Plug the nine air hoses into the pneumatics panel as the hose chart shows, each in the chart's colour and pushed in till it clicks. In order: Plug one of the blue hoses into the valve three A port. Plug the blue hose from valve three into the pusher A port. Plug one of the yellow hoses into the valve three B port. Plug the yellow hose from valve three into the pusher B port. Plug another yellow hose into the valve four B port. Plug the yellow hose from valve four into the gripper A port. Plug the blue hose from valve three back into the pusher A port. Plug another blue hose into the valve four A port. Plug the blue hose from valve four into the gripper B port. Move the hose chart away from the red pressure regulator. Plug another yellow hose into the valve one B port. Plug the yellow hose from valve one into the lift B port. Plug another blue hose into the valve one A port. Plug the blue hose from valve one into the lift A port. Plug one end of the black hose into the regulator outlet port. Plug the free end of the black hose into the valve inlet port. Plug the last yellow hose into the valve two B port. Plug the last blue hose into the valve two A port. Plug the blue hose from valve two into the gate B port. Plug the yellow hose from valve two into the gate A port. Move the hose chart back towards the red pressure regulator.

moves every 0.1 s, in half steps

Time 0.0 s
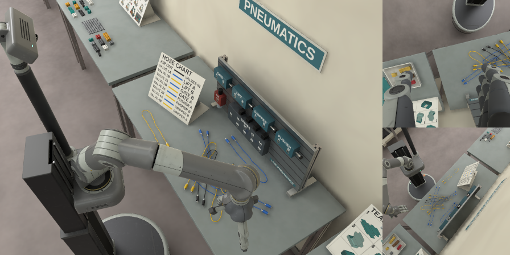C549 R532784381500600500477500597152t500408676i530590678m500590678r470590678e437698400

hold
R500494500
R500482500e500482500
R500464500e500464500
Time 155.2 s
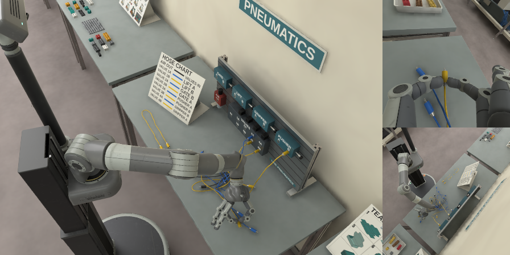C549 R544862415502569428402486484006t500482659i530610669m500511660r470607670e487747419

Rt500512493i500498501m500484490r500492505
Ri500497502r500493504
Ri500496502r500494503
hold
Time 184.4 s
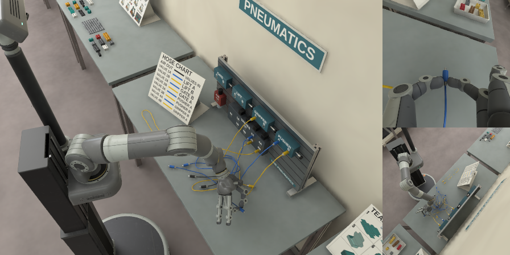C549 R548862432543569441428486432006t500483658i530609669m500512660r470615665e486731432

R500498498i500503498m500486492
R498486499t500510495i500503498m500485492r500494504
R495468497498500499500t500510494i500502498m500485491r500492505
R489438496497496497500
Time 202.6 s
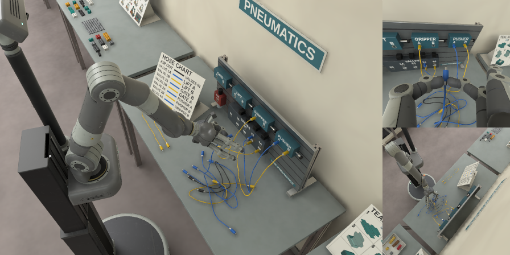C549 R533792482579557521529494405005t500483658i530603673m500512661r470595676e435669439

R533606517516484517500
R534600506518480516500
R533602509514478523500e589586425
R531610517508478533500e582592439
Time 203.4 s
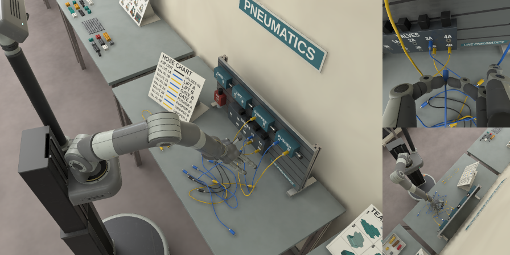C549 R551838495549575543548518414005t500483658i530604673m500512661r470595676e474706425

R573536540
R570516535
R556502528
R538498520
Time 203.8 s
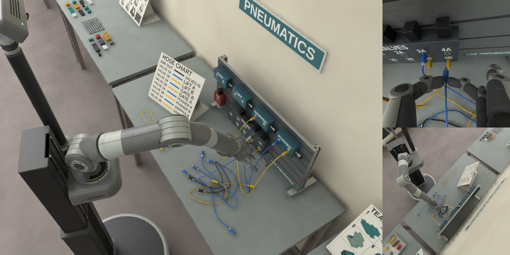C549 R565844503549576543548518414005t500484659i530604673m500512662r470595676e481717432

R521498511t500522485i500504497m500465473r500499501
R511498502t500520486m500468476
R504500499t500517489i500502499m500472481r500496502
Rt500514491i500502499m500477485r500494502
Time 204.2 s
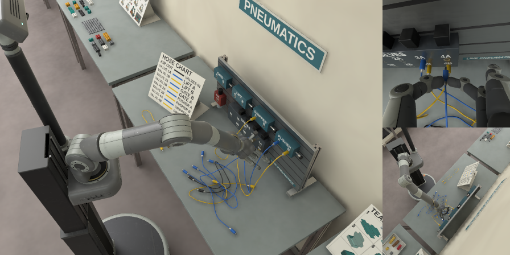C549 R568843504549576543548518414005t500484659i530602674m500512662r470594677e481718434

Rt500512493i500503498m500480488r500496501
Ri500503498r500500499
Ri500503498r500503499
hold
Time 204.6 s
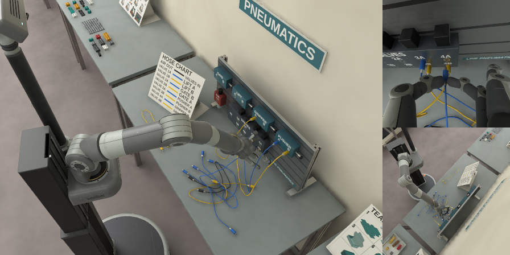C549 R568844504549576543548518414005t500483659i530603674m500512662r470591677e481718434

Ri500505497r500503499
hold
hold
hold
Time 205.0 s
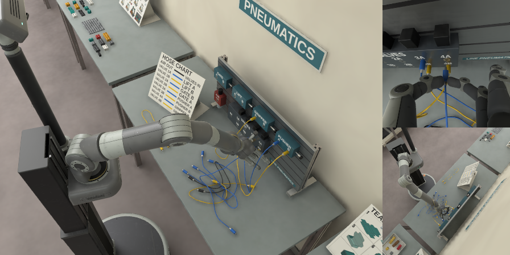C549 R568844504549576543548518414005t500483659i530607671m500512662r470594676e481718434

hold
hold
R509500504
R518500508
R519500510
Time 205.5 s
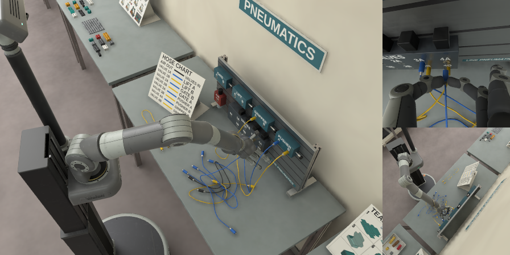C549 R570843505549576543548518414005t500483659i530608671m500512662r470594676e482719435

R516500508501500498500
R514498505
R511498504501500498500
R507500504505502488500
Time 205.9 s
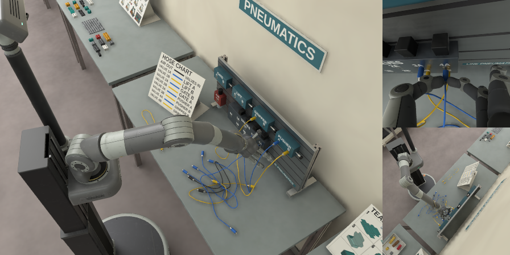C549 R573844507550575544548518414005t500483659i530608671m500512662r470594676e483722435

R505502503511504479500t500514491m500477485r500501500
R502502501514504474500t500516489m500474482
R502498501514504474500t500518488m500471479
R502498501514506474500t500520486m500469476e508540463
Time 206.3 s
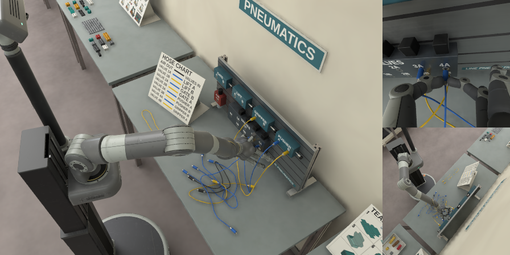C549 R573844507563561548549517414005t500483659i530608671m500512662r470595676e484727428

R502498501516506474500t500522485m500466473
R502500501517504475500t500523484m500465472e508554463
R503500503515504476500
R505498503514504474500
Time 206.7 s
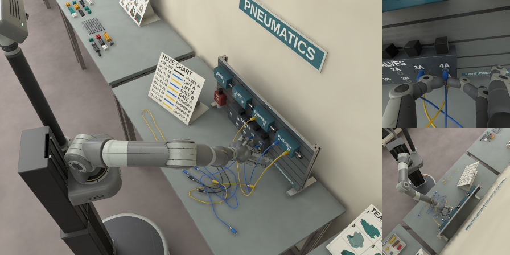C549 R573844507574543551549517414005t500483659i530608671m500512662r470595676e486737421

R505498505514504474500
R507498504512504481500
R512498505509502487500
R516496508
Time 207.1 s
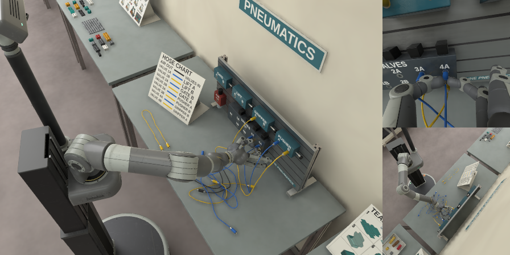C549 R573844507580530552549518414005t500484659i530608671m500512662r470595676e486749416

R519496510
R521494511
R521496511
R514496509
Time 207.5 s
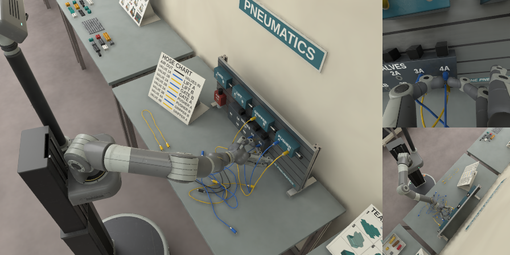C549 R575844508581528552549518415005t500483659i530608671m500512661r470595676e486750416

hold
hold
R512496507t500512493m500480488
R509496504t500500499m500499500
R504496501t500498500m500501500
